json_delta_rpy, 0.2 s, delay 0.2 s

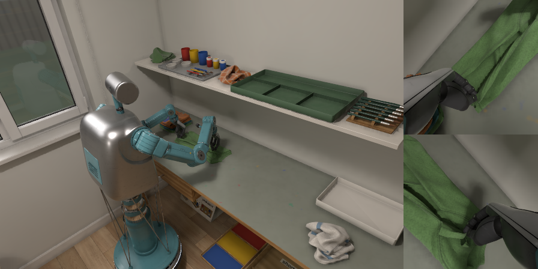R 557 -140 847, -38 -3 -92, 92 7 -38, 0, tips 12 50 120, 22 51 123, 5 58 125. L 512 165 835, -38 3 -92, -92 8 38, 0, tips 17 -48 121, 22 -55 126, 6 -49 123. Base. Camera -426 -1248 1875, 54 66 -52, 74 -67 -9

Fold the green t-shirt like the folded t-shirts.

{"right": {"position": {"x": 5.5, "y": -0.5, "z": -1.4}, "rotation": {"roll": -0.2, "pitch": 0.9, "yaw": 0.0}, "thumb": {"thumb_x": -3.1, "thumb_y": -17.7, "thumb_z": 11.8}, "index": {"index_x": 1.2, "index_y": 11.7, "index_z": 7.4}, "middle": {"middle_x": -0.7, "middle_y": 7.5, "middle_z": 4.1}}, "left": {"position": {"x": 3.5, "y": -0.9, "z": -2.1}, "rotation": {"roll": 0.1, "pitch": 0.4, "yaw": 0.0}, "thumb": {"thumb_x": -2.5, "thumb_y": 17.5, "thumb_z": 12.1}, "index": {"index_x": 0.6, "index_y": -12.2, "index_z": 7.8}, "middle": {"middle_x": 0.0, "middle_y": -7.1, "middle_z": 2.8}}}
